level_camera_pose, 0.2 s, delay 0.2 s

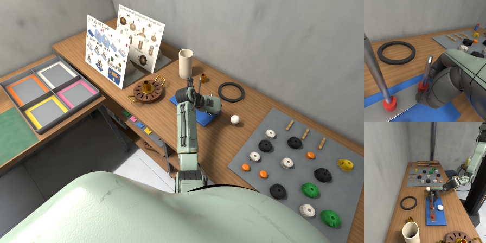R 147 719 587, 3 91 42, 100 0 -8, 18, tips 20 30 149, 20 81 150, 8 53 78, -13 50 71. Base. Camera 767, 0 82 57, 100 0 0
R537680397503591542600500492018t500500500i500500500m500500500r500500500 B500500500

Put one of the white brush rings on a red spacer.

R537674396502591542600500495019t500499500i500503500m500500509r500498509
